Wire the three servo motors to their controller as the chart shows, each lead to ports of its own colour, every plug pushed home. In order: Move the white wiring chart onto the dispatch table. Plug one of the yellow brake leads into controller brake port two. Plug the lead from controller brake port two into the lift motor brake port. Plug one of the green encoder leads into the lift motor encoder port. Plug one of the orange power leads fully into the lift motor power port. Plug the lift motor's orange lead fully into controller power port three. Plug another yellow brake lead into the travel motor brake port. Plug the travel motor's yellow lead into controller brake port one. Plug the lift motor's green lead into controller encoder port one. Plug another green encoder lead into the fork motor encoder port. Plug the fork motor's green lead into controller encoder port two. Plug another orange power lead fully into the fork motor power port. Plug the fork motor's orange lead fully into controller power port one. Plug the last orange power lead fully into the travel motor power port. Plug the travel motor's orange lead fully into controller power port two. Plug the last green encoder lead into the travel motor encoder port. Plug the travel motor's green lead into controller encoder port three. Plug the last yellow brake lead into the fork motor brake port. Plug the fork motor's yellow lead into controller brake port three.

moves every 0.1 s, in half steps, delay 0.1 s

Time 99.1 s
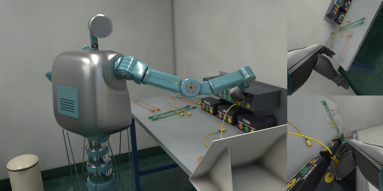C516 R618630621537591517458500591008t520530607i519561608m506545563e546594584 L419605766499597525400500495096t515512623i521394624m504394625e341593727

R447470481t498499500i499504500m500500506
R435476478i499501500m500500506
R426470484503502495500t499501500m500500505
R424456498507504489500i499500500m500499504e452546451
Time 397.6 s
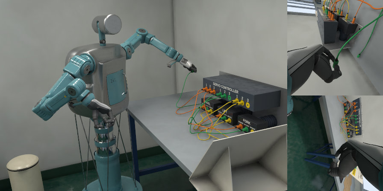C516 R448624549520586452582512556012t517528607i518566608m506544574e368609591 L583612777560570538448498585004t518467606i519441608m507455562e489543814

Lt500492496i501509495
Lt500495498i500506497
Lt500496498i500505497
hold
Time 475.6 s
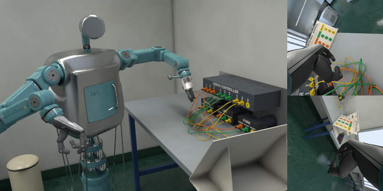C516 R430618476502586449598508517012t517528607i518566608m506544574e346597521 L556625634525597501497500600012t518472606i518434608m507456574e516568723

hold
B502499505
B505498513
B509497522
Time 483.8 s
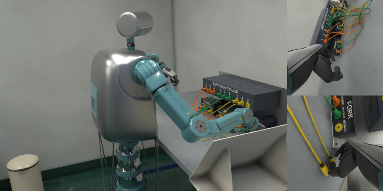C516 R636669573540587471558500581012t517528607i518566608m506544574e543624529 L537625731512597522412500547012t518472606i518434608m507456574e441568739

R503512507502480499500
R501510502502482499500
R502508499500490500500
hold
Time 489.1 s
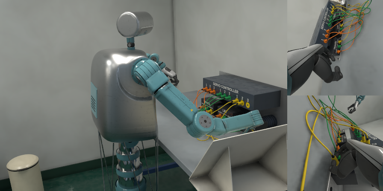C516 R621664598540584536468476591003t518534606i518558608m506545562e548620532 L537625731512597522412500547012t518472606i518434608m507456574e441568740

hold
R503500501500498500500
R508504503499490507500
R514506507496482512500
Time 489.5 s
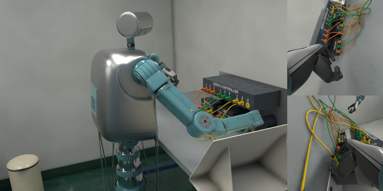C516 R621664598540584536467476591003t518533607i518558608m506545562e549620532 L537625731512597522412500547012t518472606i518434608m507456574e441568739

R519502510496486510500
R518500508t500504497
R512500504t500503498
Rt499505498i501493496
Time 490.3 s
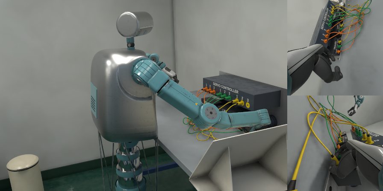C516 R624665600531587538461476589003t519533606i519558608m506545562e556614541 L537625731512597522412500547012t518472606i518434608m507456574e441568739

R514494503501492497500t500515492
R519492503501490497500t500516492i504483489
R519490505501490497500
hold
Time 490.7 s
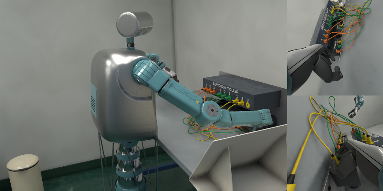C516 R625665600529587540456476586003t520534606i518558607m506545563e559612544 L537625731512597522412500547012t518472606i518434608m507456574e441568739

R515492505501500497500
hold
hold
R504498500t498512494i503487492
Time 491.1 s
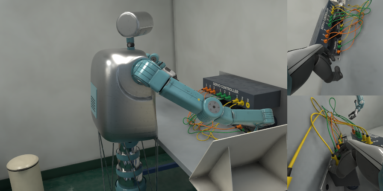C516 R626664600529587541453476585002t521534606i518558608m506545563e561609546 L537625731512597522412500547012t518472606i518434608m507456574e441568739

R502500499t499504498i501495498
R500500500t500499500i500501500
Rt500499500
Rt500498500i500501500
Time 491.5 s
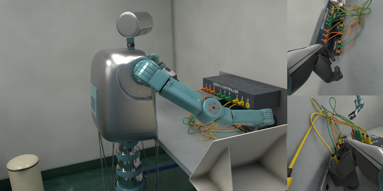C516 R626664600529586541454476585004t521533606i518559608m506545563e560610545 L537625731512597522412500547012t518472606i518434608m507456574e441568739

R499498498t500497501i500502500
R484484487t499494501i499506500m500500502
R467470477t497495500m500499505
R449472471t497498500m500500506
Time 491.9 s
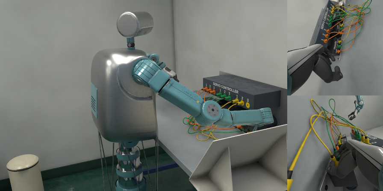C516 R624662599530586540454476585011t520528607i518564608m506545564e559612542 L537625731512597522412500547012t518472606i518434608m507456574e441568739

R441478472t498501500m500500506
R443478477497508503500t499501500m500500505
R447470480493518505500m500499504
R443450477493526505500
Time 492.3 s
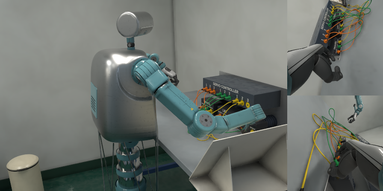C516 R612657593531588537458477588012t518528607i517566608m506544572e549617527 L537625731512597522412500547012t518472606i518434608m507456574e441568739

R434432470493528505500m500500502
R434420464493528505500
R438418458494528507500
R449422454494530507500
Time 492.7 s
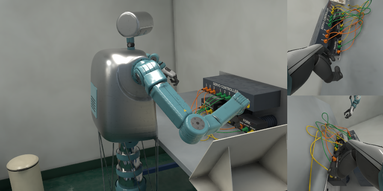C516 R599642586535590525478482596012t518528607i517566608m506544574e538615509 L537625731512597522412500547012t518472606i518434608m507456574e441568739

R461430451495530504500
R479446453494528502500
R495460455494528502500
R511478459494530500500
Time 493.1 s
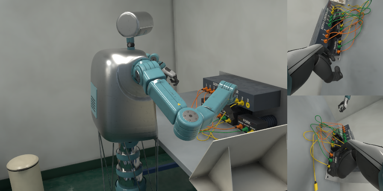C516 R592629575537592514500486599012t518528607i517566608m506544574e531603495 L537625731512597522412500547012t518472606i518434608m507456574e441568739

R526494462493530499500
R539512469493528499500
R550526475493530499500
R561542486492532497500
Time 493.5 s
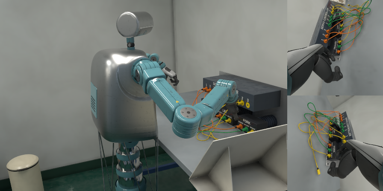C516 R600630567539592499524491597012t518528607i517566608m506544574e530601493 L537625731512597522412500547012t518472606i518434608m507456574e441568739

R569554494493532494500
R572566501491532493500
R568572509491532493500
R560570515489530494500
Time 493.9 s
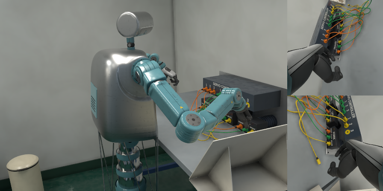C516 R613641565540591486543495590012t518528607i517566608m506544574e533608500 L537625731512597522412500547012t518472606i518434608m507456574e441568740

R548566517489528494500
R529556514489524494500
R515550511491520493500
R507548506494512496500
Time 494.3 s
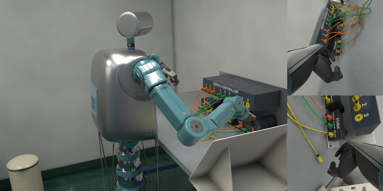C516 R622654568539587472559499580012t518528607i517566608m506544574e537619513 L537625731512597522412500547012t518472606i518434608m507456574e441568740

R501550502
R500532500499500498500
hold
hold
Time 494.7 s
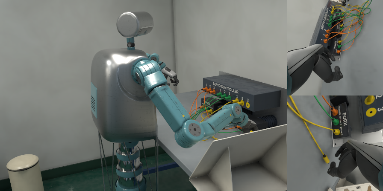C516 R622661568540586469562499578012t518528607i517566608m506544574e535623517 L537625731512597522412500547012t518472606i518434608m507456574e441568740

hold
R502514499
R501528497501502502500
R500532500
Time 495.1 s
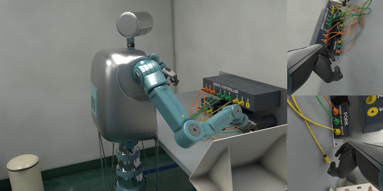C516 R622663568540586469562499578012t518528607i517566608m506544574e535623517 L537625731512597522412500547012t518472606i518434608m507456574e441568739

R500528500
R500526500
R500522500
R500514500
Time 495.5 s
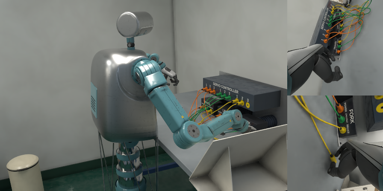C516 R622669568539587469563500578012t518528607i517566608m506544574e533625519 L537625731512597522412500547012t518472606i518434608m507456574e441568739

hold
hold
Rt500503500i500497500
Rt500505500i501495500
Ri501495500
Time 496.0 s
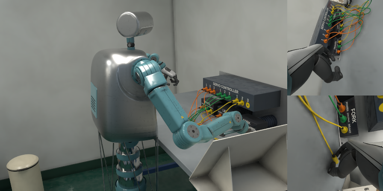C516 R622671568539587469563500578010t518529607i517565608m506544574e533625519 L537625731512597522412500547012t518472606i518434608m507456574e441568739

Rt500503500i501495500
Ri500495500
Rt500499500i500499500
R500500500t500499498i500498498m500500499
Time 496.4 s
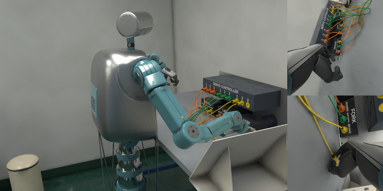C516 R622670568539587469563499578004t517532607i518560609m506544574e533625519 L537625731512597522412500547012t518472606i518434608m507456574e441568739

Rt500502498i500497498m500500497
Rt500502499i500498499
Rm500500497
Rm500500497
R500494500i500498499m500500497
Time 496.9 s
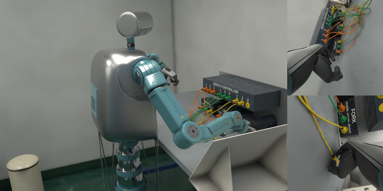C516 R622670568539587469563500578004t518532606i518559608m506544571e533625519 L537625731512597522412500547012t518472606i518434608m507456574e441568739

R500486500
R500478500
R500474500
R500480500
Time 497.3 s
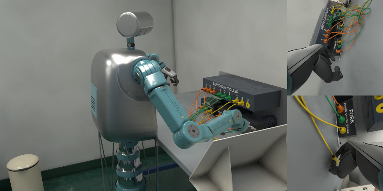C516 R622668568539587469563500578004t518532606i518559608m506544568e534625519 L537625731512597522412500547012t518472606i518434608m507456574e441568739

hold
hold
hold
R500472500500496500500t501503499i501496498m500500499
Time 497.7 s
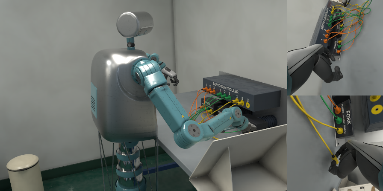C516 R622665568539587469563500578004t518532606i518559608m506544568e534624518 L537625731512597522412500547012t518472606i518434608m507456574e441568739

R500444500502490499500t501504498i501495497m500500497
R497422497503480497500t500505498i501494498
R491416495506470498500t500504498i501495498m500500497
R487416494507466497500i501494497m500501498
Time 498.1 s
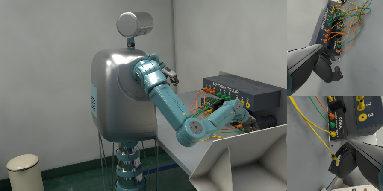C516 R622653568543586475554497584003t518533606i518559608m506544565e536620513 L537625731512597522412500547012t518472606i518434608m507456574e441568739

R484422493507466497500t500505497i501493496m500501498
R483434494507466497500t500506497i501492496
R483446494508468499500t500508496i502491495e497456460
R482462492508468499500t500509496i502490495e493464466
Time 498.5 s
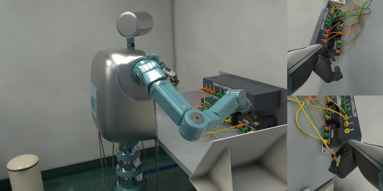C516 R619638567550586490532492594003t518534606i518559608m506545563e537608502 L537625731512597522412500547012t518472606i518434608m507456574e441568739

R480472493508468499500t500510495i502489494
R481486495508466499500t501510495
R481498497509466501500t501511495i503487493
R482510499509466501500t501509496i502489494m500500499
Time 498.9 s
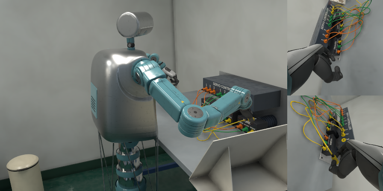C516 R615633567551586507509486599003t518534606i518559608m507545563e535601496 L537625731512597522412500547012t518472606i518434608m507456574e441568739

R483518500509468501500t500508497i500490495
R483522507507468501500t501504498i498494497
R487522512507468501500
R490516519507468501500
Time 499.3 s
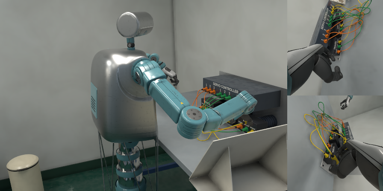C516 R611637568547585524486481597003t518534606i518558608m507545562e534603496 L537625731512597522412500547012t518472606i518434608m507456574e441568739

R493506526507468501500
R495494541505478502500
R498484553
R497478562500498500500
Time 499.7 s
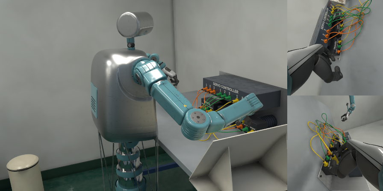C516 R609637576540584536468476592003t518534606i519559608m507545562e539607502 L537625731512597522412500547012t518472606i518434608m507456574e441568739

R496474564
R496474566
R499476567
R504480568
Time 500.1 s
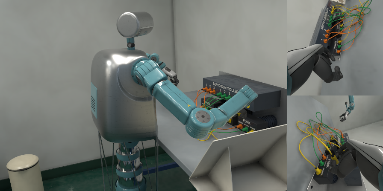C516 R609632589540584536468476592003t518534606i519559608m507545562e544609508 L537625731512597522412500547012t518472606i518434608m507456574e441568739

R508488568
R516494567
R525498561
R535500544i501493496
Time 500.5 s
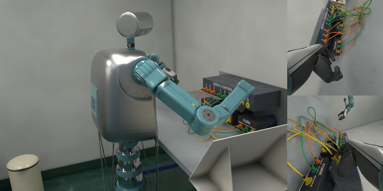C516 R611630603540584536468476592003t518534606i519558608m507545562e550610518 L537625731512597522412500547012t518472606i518434608m507456574e441568739

R539500527
R528500510t500504498
R510500503
hold
